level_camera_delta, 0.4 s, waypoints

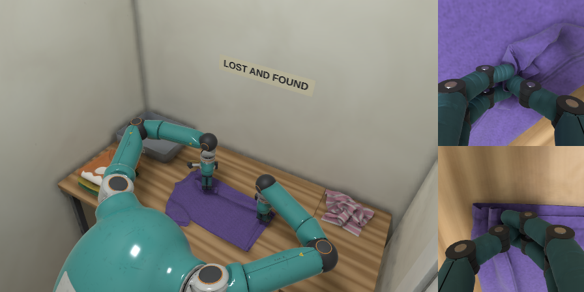R 228 1059 876, 15 97 20, -56 25 -79, 0, tips 0 2 143, 12 -2 145, -12 -1 145. L -12 1044 1024, -1 100 0, 1 0 100, 0, tips 0 4 141, 12 -5 144, -12 -5 144. Base. Camera 1885, 2 63 78, 100 -4 0

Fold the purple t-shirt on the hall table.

R499500500t500523483i500480488m500480488 L498497499501501498500t500480488i500517492m500517491
